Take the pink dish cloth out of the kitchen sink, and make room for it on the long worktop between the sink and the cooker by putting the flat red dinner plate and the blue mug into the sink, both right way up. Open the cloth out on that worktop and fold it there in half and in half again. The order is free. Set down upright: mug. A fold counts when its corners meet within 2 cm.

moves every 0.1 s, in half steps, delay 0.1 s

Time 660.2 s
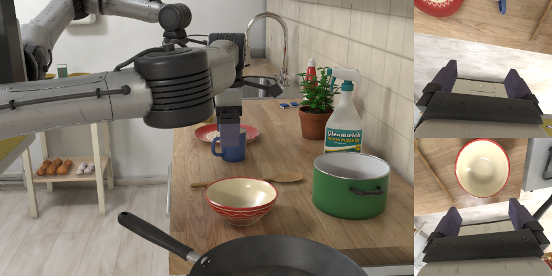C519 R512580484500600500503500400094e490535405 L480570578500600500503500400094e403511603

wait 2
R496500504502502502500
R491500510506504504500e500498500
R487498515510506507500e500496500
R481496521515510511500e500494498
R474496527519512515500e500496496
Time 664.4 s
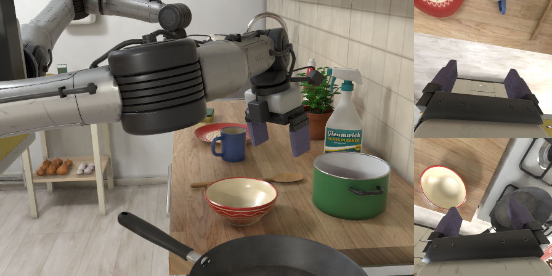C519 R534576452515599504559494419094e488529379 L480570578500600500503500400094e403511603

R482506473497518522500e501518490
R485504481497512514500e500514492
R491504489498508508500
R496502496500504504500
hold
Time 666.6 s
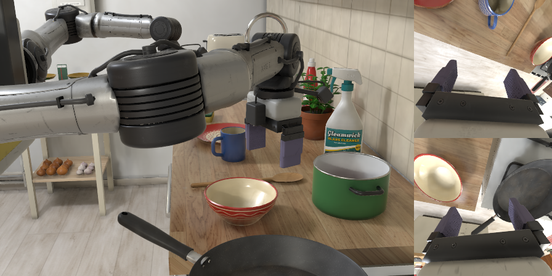C519 R530577446500600500547500412094e487532377 L482577576522595477534470411094e394530609

L529514458477484491500e516558505
L533510450477486491500e522552501
L536508442474488492500e528554502
Re500498502 L538504434474492492500e536548498
L540498428476494493500e544540495
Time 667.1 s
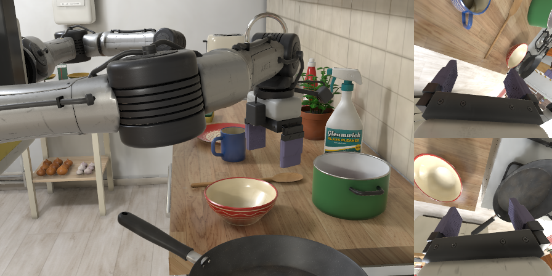C519 R530577446500600500547500412094e487532377 L491581562533585459542448426094e399546610

L541490420478496493500e555534491
L537488416480498495500e555530489
L533486418482500497500e557522487
R500500500 L529484418486502497500e559516485
L527482419488504497500e561504484
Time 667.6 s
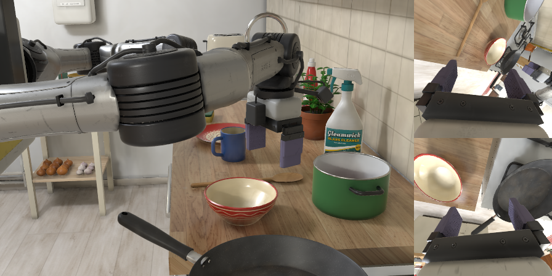C519 R530577446500600500547500412094e487531377 L501578540537575445541433438094e413555607

L521482421490504497500e557498483
L516480425494506498500e557494481
L512480429496506498500e551488483
L510480434496506498500e547482483
L508482440e543484483
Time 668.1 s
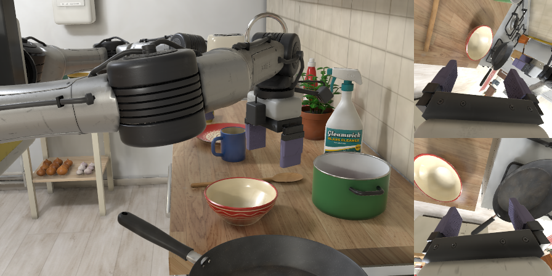C519 R530577446500600500547500412094e487532377 L506573519536570438537429441094e429554602

L505484446498504500500e539480484
L503486452498504500500e533476486
L500488462500504498500e529482484
L500488468502504498500e523480489
L500492474e521484487
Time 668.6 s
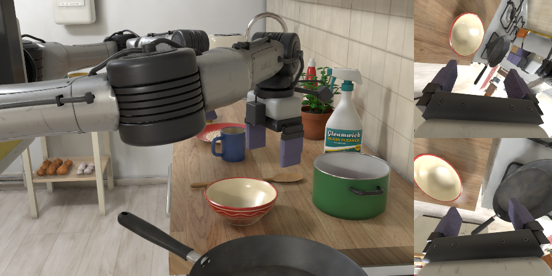C519 R530577446500600500547500412094e487531377 L507569506535569437534428440094e439549598

L499494482500502500500e515492491
L499496488e508490494
L498500494
hold
hold
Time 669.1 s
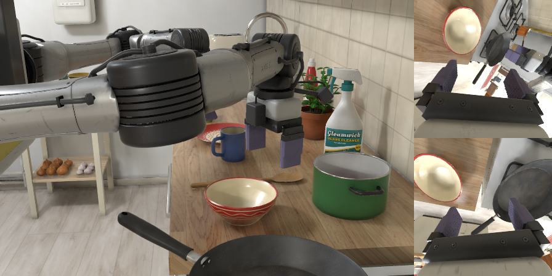C519 R530577446500600500547500412094e487532377 L507568502534569436533428439094e442546596

L502500500
hold
B500501500
B500505500
B500511500
B500518500
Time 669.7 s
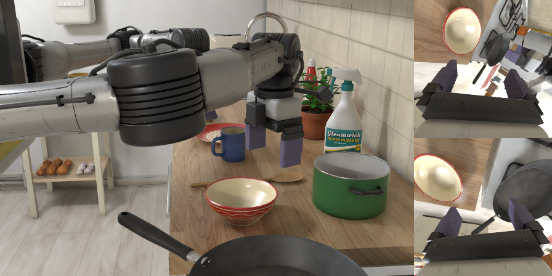C519 R530577447500600500547500412094e487531377 L507568502534569436533428439094e442546597

B499526501
B499533501
B499539500
B499544500
B499549501
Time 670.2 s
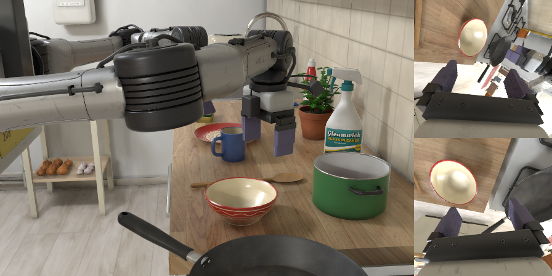C519 R529577462500600500547500412094e486532393 L506568518534569436533428439094e441546612

B499554501
B499559501
B499563501
B499566501
B499568501
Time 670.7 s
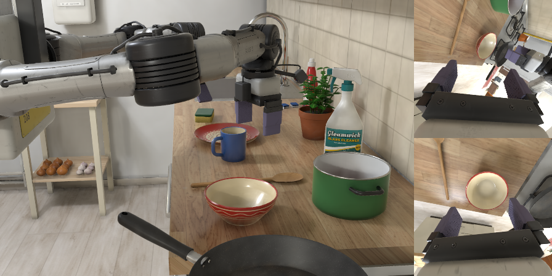C519 R528577494500600500548500412094e485531424 L504568549534569436533428439094e439546643

B499569501
B499570501
B499571500
B499571500
B499569501
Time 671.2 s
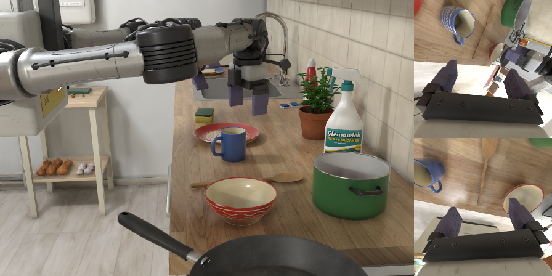C519 R526577533500600500548500412094e483531463 L502568588534569437533428439094e437546682

B499567501
B499564501
B500561501
B500558501
B499553501
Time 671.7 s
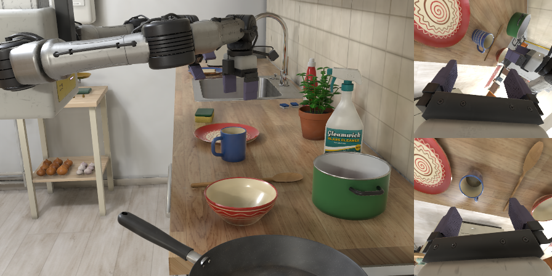C519 R524577570500600500548500412094e482531500 L500568625535569437534428439094e434546718

B499548501
B500543500
B500537500
B500530500
B500523501
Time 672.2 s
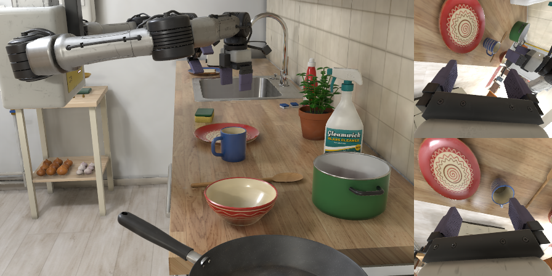C519 R522577596500600500548500412094e480531526 L499568651535569437534428439094e433546744

B499516501
B500510500
hold
hold
hold
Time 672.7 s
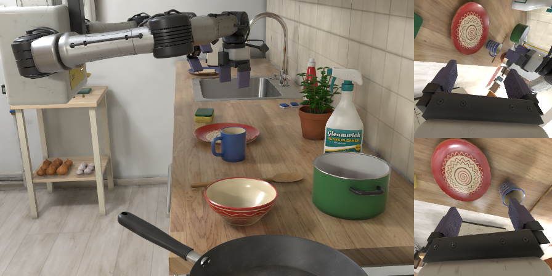C519 R522577605500600500548500412094e480531534 L498568660535569437534428439094e432546752

hold
hold
hold
hold
R500502500 L500502500
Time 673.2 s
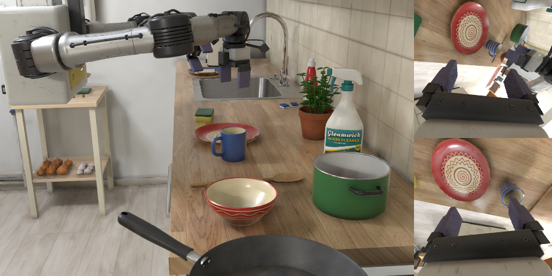C519 R522577604500600500548500412094e480531534 L498568659535569437534428440094e432546752

R500512500e500512500 L500512500e500512500
R500530500e500530500 L500530500e500530500
R498544500e500542500 L498544500e500542500
R500548500e500546500 L500548500e500546500
R500548500e500546500 L500548500e500546500
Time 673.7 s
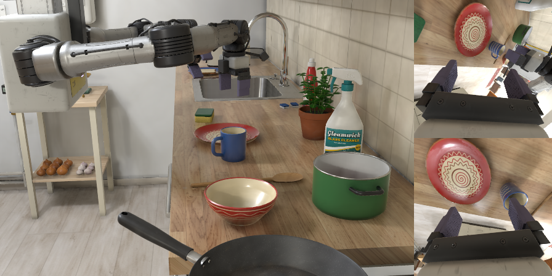C519 R522585604500600500548500412094e480537534 L498575659535569437534428439094e432551752

R500542500e500544500 L500542500e500544500
R500528500e500534500 L500530500e500536500
R500512500
hold
hold
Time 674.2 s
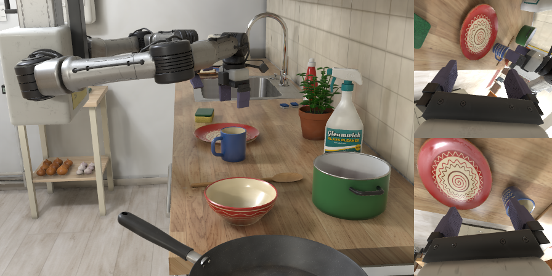C519 R522592604500600500548500412094e480547534 L498583659535569437534428440094e432561752

R500502500
hold
R504504498500500500460 L500504498500500500460
R520524493500502500460 L505514490500500500460
R533546490500502500460 L507526482500500500460
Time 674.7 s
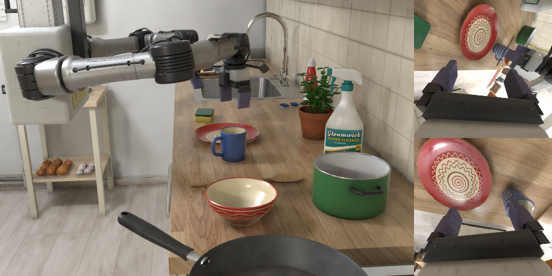C519 R523593604500600500548500412094e480547534 L498584659535569437534428440094e432561752

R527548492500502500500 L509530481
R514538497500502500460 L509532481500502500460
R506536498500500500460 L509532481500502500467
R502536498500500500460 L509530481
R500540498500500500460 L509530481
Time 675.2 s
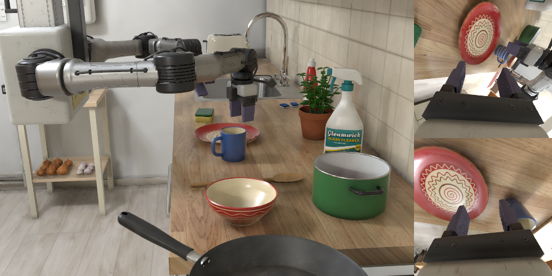C519 R528605602500600500547500412056e481554535 L501592653534569436533428439060e437565749

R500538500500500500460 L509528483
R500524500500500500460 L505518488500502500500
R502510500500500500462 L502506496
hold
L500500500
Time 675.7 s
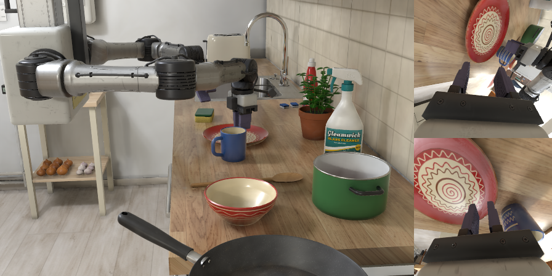C519 R528612602499600500547500412016e481558535 L502597650533569436533428439050e440568747

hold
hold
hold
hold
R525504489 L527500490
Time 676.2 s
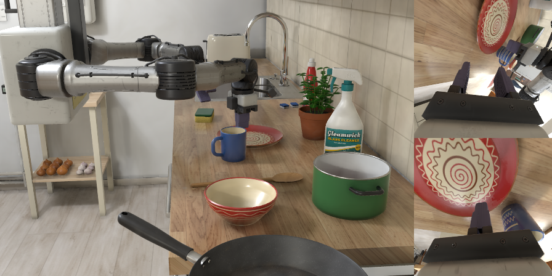C519 R528612602499600500547500412000e481558536 L502597650534569436533428439050e440568746

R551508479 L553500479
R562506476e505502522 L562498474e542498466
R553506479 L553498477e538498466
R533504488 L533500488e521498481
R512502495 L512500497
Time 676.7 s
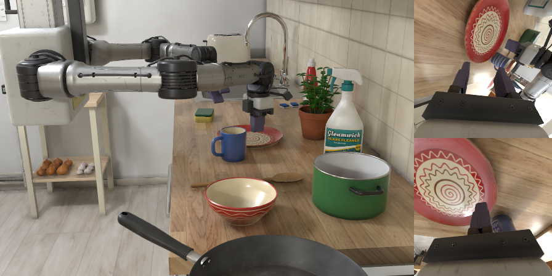C519 R541613597499600500547501412000e482559540 L515597645533569436533428439050e448568739

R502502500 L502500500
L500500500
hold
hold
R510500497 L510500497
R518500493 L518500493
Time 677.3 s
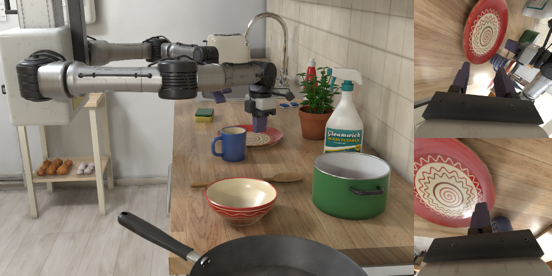C519 R542613597499600500547500412000e482560541 L516597645534569436533428439050e450568738

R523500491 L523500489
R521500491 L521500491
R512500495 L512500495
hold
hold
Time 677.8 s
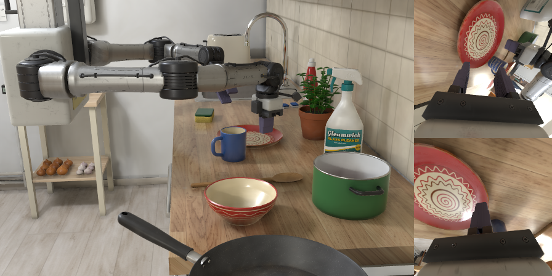C519 R546613595499600500547500412000e483560544 L521597643533569436533428439050e453568735

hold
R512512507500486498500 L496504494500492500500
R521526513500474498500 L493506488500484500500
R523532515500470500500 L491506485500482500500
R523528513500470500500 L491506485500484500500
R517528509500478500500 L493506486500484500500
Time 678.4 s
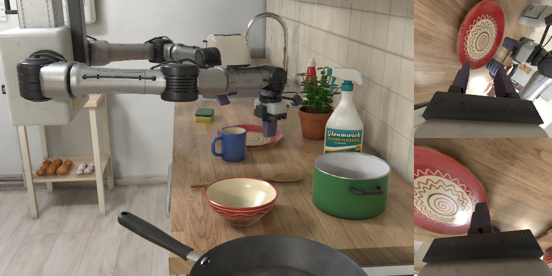C519 R550618597500600500560500420000e483564551 L519598641539569440538428442050e453568734

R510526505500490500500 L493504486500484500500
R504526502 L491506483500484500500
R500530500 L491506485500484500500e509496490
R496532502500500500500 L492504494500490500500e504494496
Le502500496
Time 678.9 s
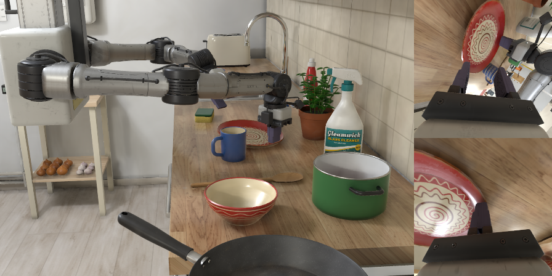C519 R553623598500600500568500427000e483567556 L517599636548569446547428449050e455568732

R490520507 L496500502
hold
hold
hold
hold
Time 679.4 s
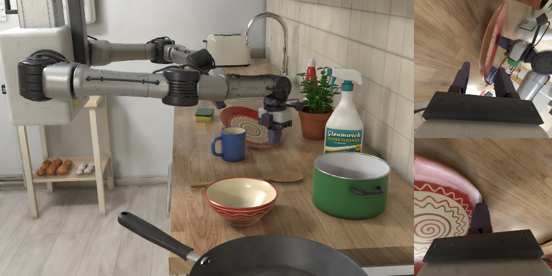C519 R554624598501600501568500427000e483568557 L517599636549569447547428449050e455568732

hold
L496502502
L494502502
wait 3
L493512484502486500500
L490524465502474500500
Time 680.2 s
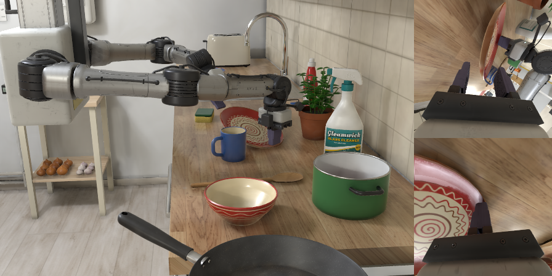C519 R554624598501600501568500427000e483568557 L517600636549569447547428449050e455568732

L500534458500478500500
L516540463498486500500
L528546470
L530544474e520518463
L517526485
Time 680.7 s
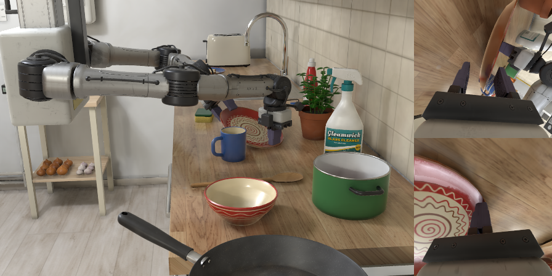C519 R554624598501600501568500427000e483568557 L520609626557569455555428458050e461576722

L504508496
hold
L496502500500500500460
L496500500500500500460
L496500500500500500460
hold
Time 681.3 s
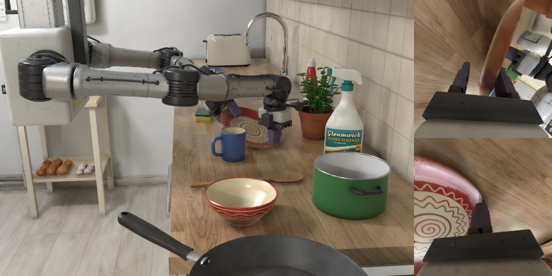C519 R554624598501600501568500427000e483568557 L523612624557569455555428458050e463577719

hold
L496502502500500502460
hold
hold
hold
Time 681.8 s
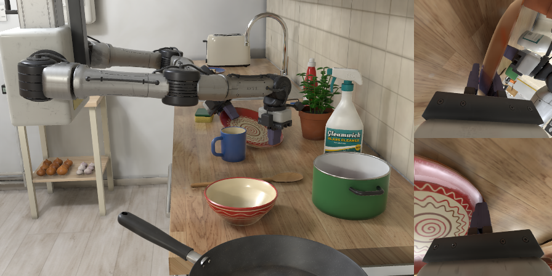C519 R553624598501600501568500427000e483568557 L523612624556569455555428458015e463577719

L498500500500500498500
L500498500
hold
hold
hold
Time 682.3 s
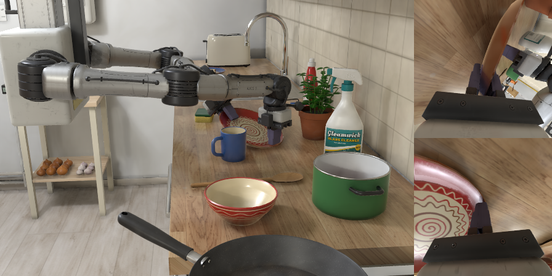C519 R553624598501600501568500427000e483568557 L522612624556570456556429457014e463576719

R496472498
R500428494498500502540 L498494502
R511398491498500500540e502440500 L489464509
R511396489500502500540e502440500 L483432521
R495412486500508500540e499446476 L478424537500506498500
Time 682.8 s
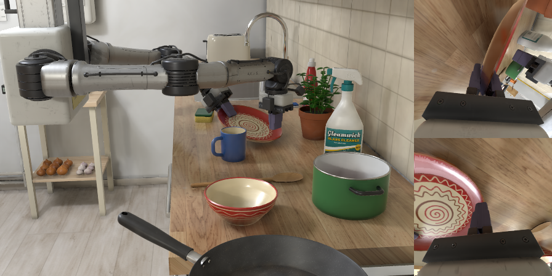C519 R554608597501600500568499427000e483561556 L520607626556570456555428457013e463575720

R475436478500514502540e495462448 L473438550500512498500
R454466467500524502540e491474415 L470452564498522498500
R438490460500532500540 L473466579498530498500
R428504458500536500540 L473474589498532498500
R426508458502536502540 L472478593498534498500
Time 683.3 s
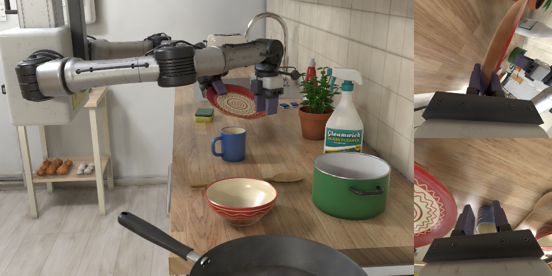C519 R543596589501600500552499414043e481551539 L513594643546570446546429447013e452565736

R428508458502536502540 L472478593498534498500
R428506458500536500538 L474478593498532498500
R430504460500534500500 L474478595500534498500
R436506462500532502500e470492438 L472478595500534498500
R459504476500522502500 L472480595498534500500
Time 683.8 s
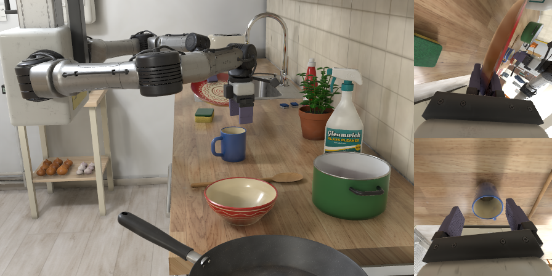C519 R524598577501600500521500402088e474550515 L505588668526570434526429435013e433564751

R485502491 L472480595498534500500e452496525
R498500500 L474478593498532498500e461490520
L477480583498528498500
L483488553498518500500
L493494522498508500500
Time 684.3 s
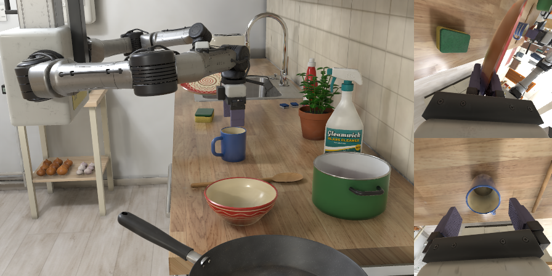C519 R520598575500600500515500401094e471549510 L497583691505570429505429430013e422563757

L500498506
hold
L502498502496500500500
hold
L500498500496500500500
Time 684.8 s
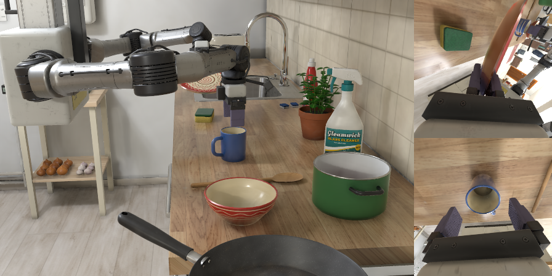C519 R520598575500600500515500401094e471549510 L497583693504570429504429430013e421563758

hold
R500506500
R498528500
R496552500
R498560502
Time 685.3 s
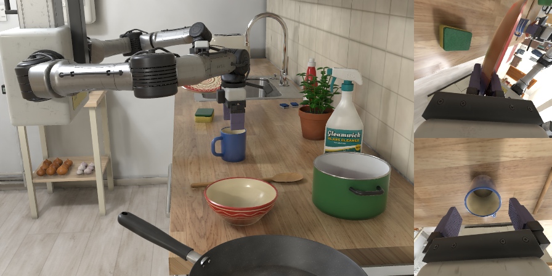C519 R520602575500600500515500401094e471551510 L497583693504570428504428431013e421563758

R500556502
R500552500 L502498500
R500546500
R500528500
R500510500
